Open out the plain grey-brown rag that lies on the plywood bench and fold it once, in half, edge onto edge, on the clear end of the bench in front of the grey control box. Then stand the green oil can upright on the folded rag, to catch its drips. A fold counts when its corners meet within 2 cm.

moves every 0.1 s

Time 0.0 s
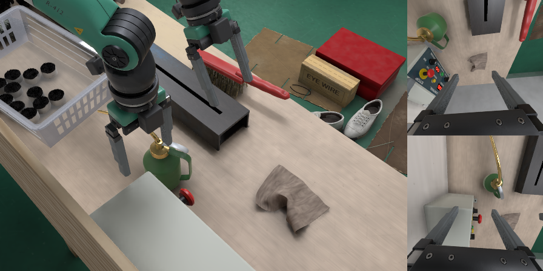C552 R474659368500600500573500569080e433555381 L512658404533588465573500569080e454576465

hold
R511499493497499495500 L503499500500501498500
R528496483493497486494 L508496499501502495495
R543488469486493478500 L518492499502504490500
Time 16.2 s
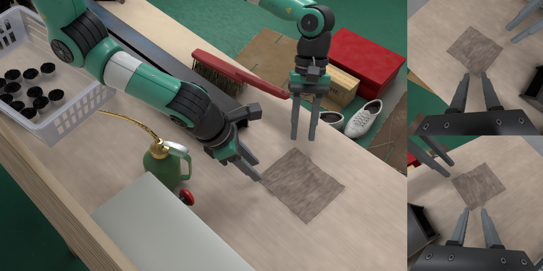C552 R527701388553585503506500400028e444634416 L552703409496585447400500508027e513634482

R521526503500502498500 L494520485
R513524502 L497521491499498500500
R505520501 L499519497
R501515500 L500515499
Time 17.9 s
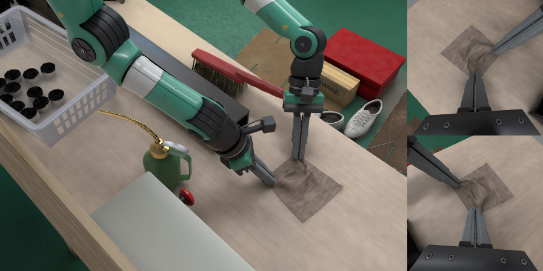C552 R535711389556583502504500400002e453630413 L551711404497583445400500506002e515633478

hold
L497505502501500500500
hold
hold
R496494500 L495494500
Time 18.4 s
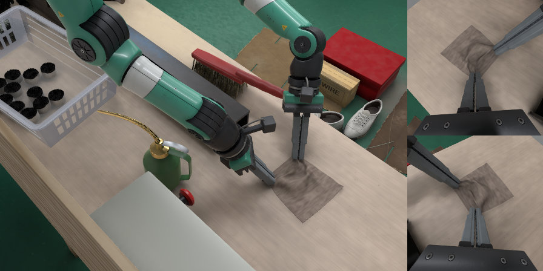C552 R535711389556583502504500400002e453630413 L551711404497583445400500505002e515633478

R495483498500500500500 L494483498500500500500
R493469495500500499500 L493469496499500500500
R493461494500500498500 L494462495498500500500
R491459497500500497500 L491459497497500500500
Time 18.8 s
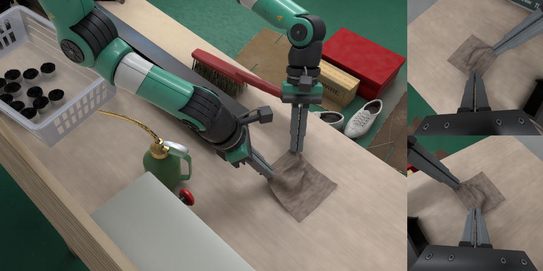C552 R532701388556583502504500400002e448633415 L548701402497583444400500505002e512634480

R487460500 L488460500
R484461503501500498500 L485461504497500500500
R483463505501500498500 L484462506
R485467505 L485467506498500501500
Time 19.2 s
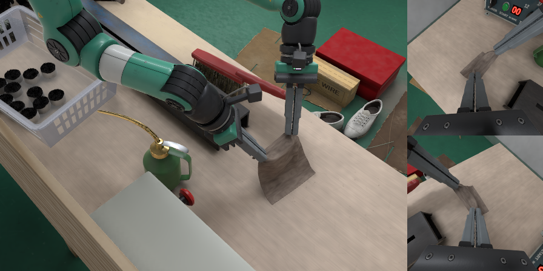C552 R527687389559581502504500400002e440635419 L543687404497581441400500505002e507636485

R487474505500500498500 L488473505498500501500
R493483503 L492484503
R496493501
hold
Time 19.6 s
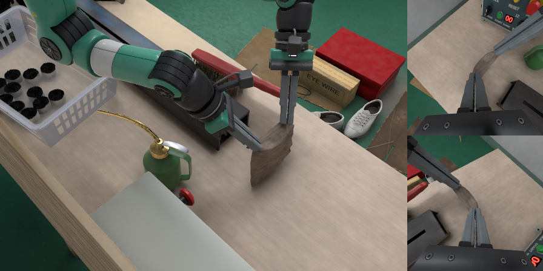C552 R525681390560580502504500400002e437636421 L541681405497580440400500505002e504637488

hold
hold
hold
hold
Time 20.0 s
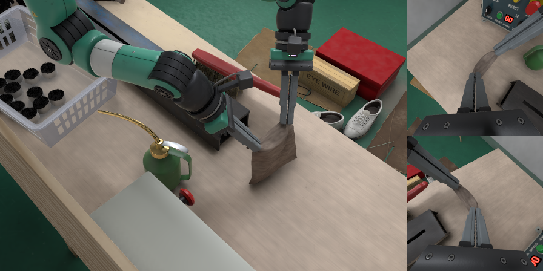C552 R525682390560580502504500400002e437636421 L541682405497580440400500505002e504637488

R500500500
hold
hold
hold
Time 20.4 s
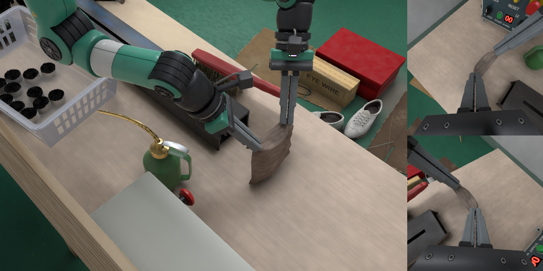C552 R525681390560580502504500400002e437636421 L541682405497580440400500505002e504637488

hold
hold
hold
hold
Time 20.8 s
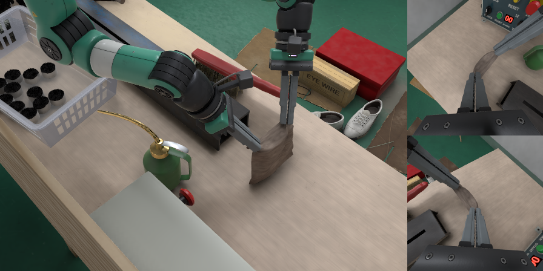C552 R525681390560580502504500400002e437636421 L541682405497580440400500505002e504637488

hold
hold
hold
hold
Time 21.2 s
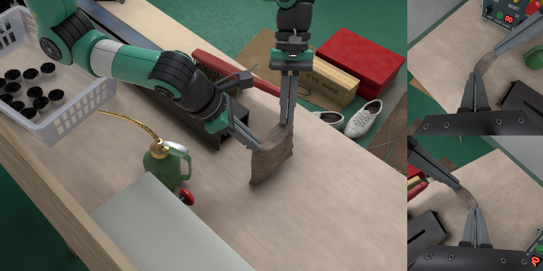C552 R525681390560580502504500400002e437636421 L541682405497580440400500505002e504637488

hold
hold
R505503494 L506503495
R511506488 L511506489
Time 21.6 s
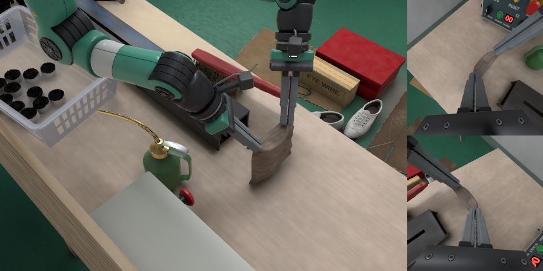C552 R525682390560580503504500400002e437636420 L541682404496580440400499505002e505637487

R516510483500500501500 L516510483501500500500
R517512482 L518512482
R516515482500500502500 L517515483502500499500
R516517483499500503500 L516517483503500499500
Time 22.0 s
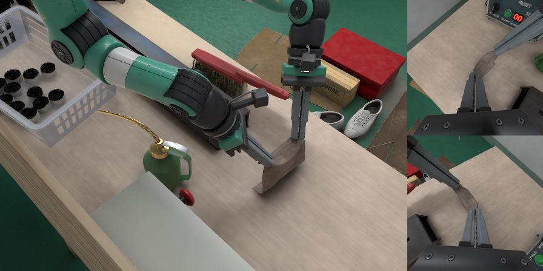C552 R531687383559581503504501400002e443634416 L547687398497581441400500505002e510635481

R516519483499500503500 L516519483503500499500
R515521484499500503500 L516521484503500500500
R514523484 L515523485502500500500
R513523485500500502500 L514523486502500500500
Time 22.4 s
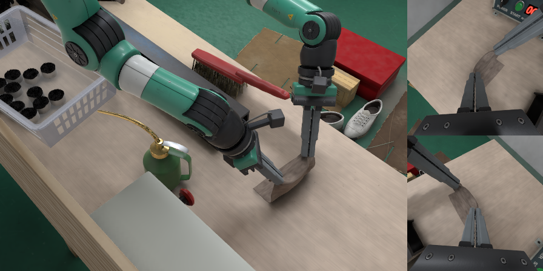C552 R536694378556583503505500400002e452630410 L552694392496583444400499506002e516631473

R513522486500500502500 L513522486502500499500
R511520488500500503500 L511520488502500499500
R507514491 L508514492
hold
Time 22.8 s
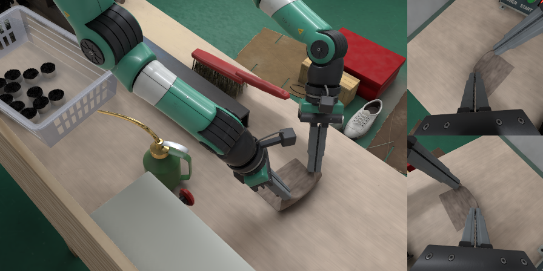C552 R540700374554584503505501400002e460623403 L556701388497584446400500506002e522626466

hold
hold
R500500500
R499500501 L500500501
R495503506 L496503506
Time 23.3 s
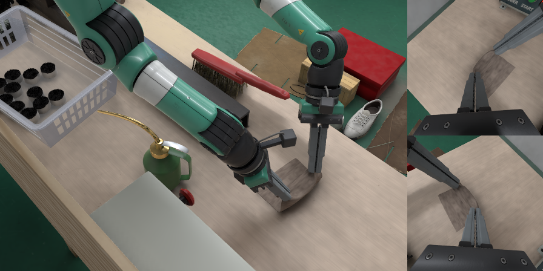C552 R540701374554584503504500400002e461623403 L556701388497584446400500506002e523625465

R490506511 L492506511
R487509515 L488509515
R486509517 L487509515
R486509516 L488509514
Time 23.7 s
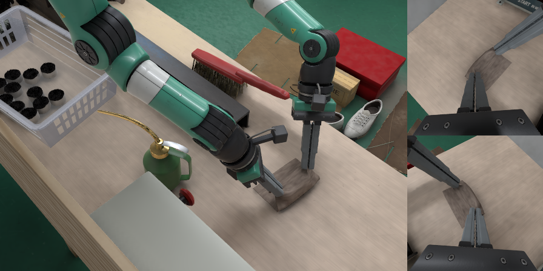C552 R536703378554584503504500400002e456627407 L552703392497584446400500505002e519629470

R486510516 L488509514
R488512514 L490511512
R491513510 L492513510
R495514506 L496515505
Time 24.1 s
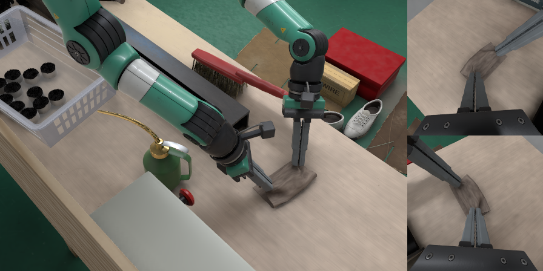C552 R532707383554584503504500400002e452630411 L549707396497584446400500506002e516631474

R497514502 L498515503
R499511501 L500510500
hold
hold
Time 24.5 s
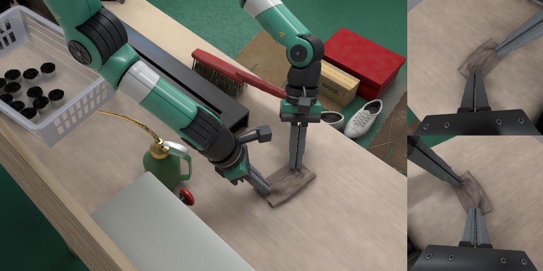C552 R532710384554584503504500400002e453630410 L548710397497584446400500506002e516631473

hold
R499501500500500500512 L500501501500500500512
R498501499500500500521 L500501502500500500522
L501501502
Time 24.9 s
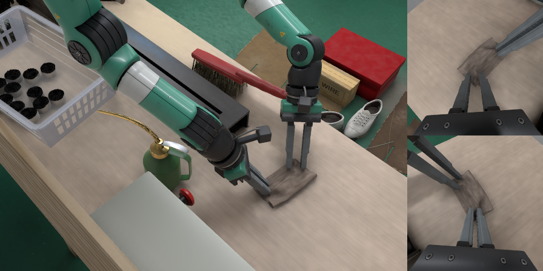C552 R532710384554584503504500400014e452630410 L549710397497584445400500505024e516631473

R498501499500500500521 L500501502501500500509
R498501500
R498501500 L500501502
R497501500
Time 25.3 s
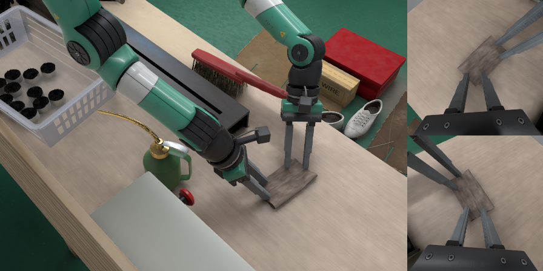C552 R531710383555584503504500400027e452630410 L549710397497584446400500505028e517631473

R497500499 L500500502
R497491499 L500491502
R497480500 L500481503
R493467500 L501468507
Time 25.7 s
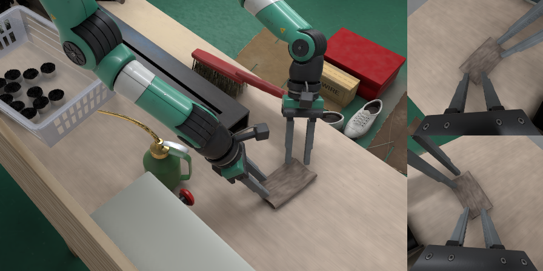C552 R530706383554584503505500400027e450631411 L549707398497584446400500505028e516632474

R489461499 L500461512
R485461499 L500461514
R486467499 L500466513
R491479500 L501479508
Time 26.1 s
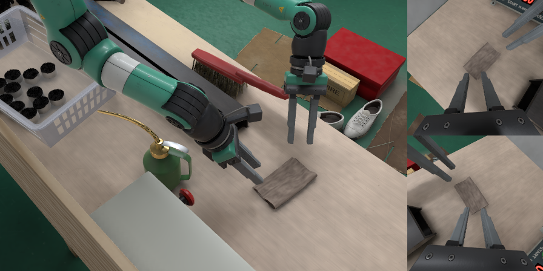C552 R525694383554584502504500400027e443634415 L549694403498584446400500505028e512634480

R496490500500500500500 L500489504
R500497500
hold
hold
R499497497 L494499498500504500505
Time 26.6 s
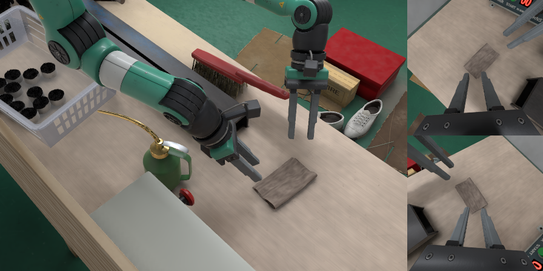C552 R525692383554584502504500400027e442634416 L549692403497584446400500505028e511635481

R498493494 L488496496500509500514
R496489489 L479494494501515500500
R496486487 L475492492501519500510
R495485486 L471492492502521500500
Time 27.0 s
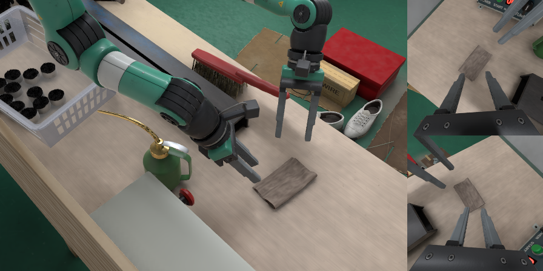C552 R524689380554584502504500400027e442634415 L544691402490585448402500520052e511634480

R495484486 L471491492502522500507
R495484486500500501500 L471491492502522500500
R495484486 L471491492501522500505
R495485487 L472491492501521500500
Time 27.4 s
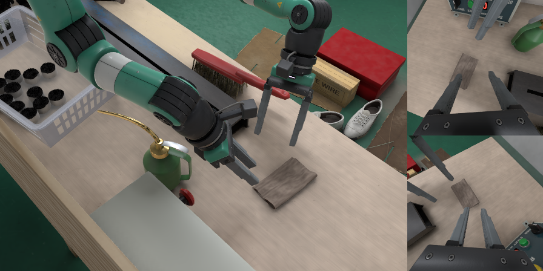C552 R522684375554584502504500400027e443634412 L534688399477586454410500544064e512633476

R495485487 L473491493501521499500
R495486487 L474492494501521499500
R495486487 L474492494501521499504
R496486488 L475492494501520499500
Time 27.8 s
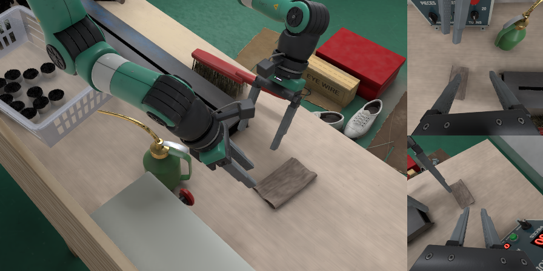C552 R520679371554584502504500400027e443633410 L524685397468587462424501565068e513631471

R496486488 L475492494501520499500
R496487488500501500500 L476492495501520499500
R496487488 L477492495501520499500
R495487489 L477492495501520499500
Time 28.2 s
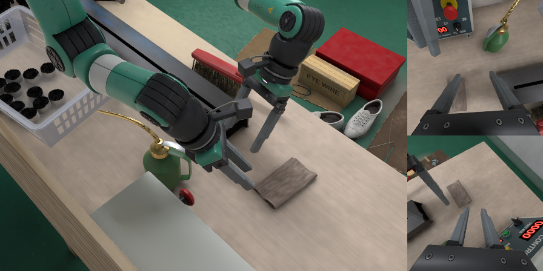C552 R519674367554584502504500400027e444632408 L516682395461588471442501582068e513629466

R496487488500500501500 L477493494500520499500
R496487488 L477493494500520499500
R496487488 L477493495500520499500
R495487489 L478492495501519499500
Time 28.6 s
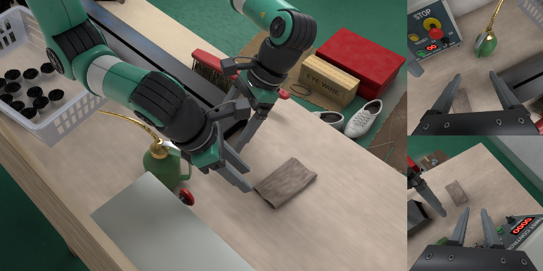C552 R517669363553585502504500400027e445631404 L508679394457588481463502593068e512626460

R495487489 L478492495501519499500
R496487488 L478492495501520499500
R496487488 L478492495501520499500
R496487488 L478493495501520499500
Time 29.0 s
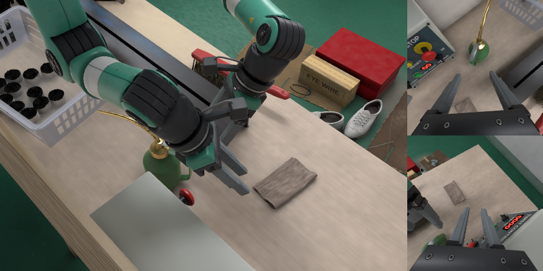C552 R515665359553585502504500400027e446629401 L500677392455589493486501599068e510622453

R495487489 L478493495501519499500
R495487488 L478493495500519499500
R496487489 L479492495500519499500
R497490491 L483493496500517499500
